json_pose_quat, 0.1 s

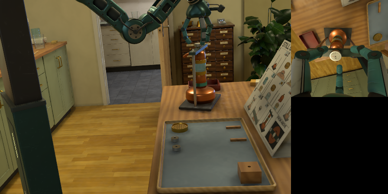R 578 -116 275, 0 0 -100, -99 -11 0, 69, tips 0 -43 152, 37 21 152, -37 21 152. Base. Camera -284 -1184 484, 46 83 -30, 86 -50 -9
{"arm": {"position": [0.578, -0.116, 0.275], "rotation": [0.001, -0.745, 0.667, -0.001], "gripper": 0.069, "thumb": [0.000, -0.043, 0.152], "index": [0.037, 0.021, 0.152], "middle": [-0.037, 0.021, 0.152]}, "base": [0.000, 0.000, 0.000]}

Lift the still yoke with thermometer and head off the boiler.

{"arm": {"position": [0.578, -0.116, 0.266], "gripper": 0.063, "thumb": [0.000, -0.040, 0.152], "index": [0.033, 0.019, 0.152], "middle": [-0.033, 0.019, 0.152]}}
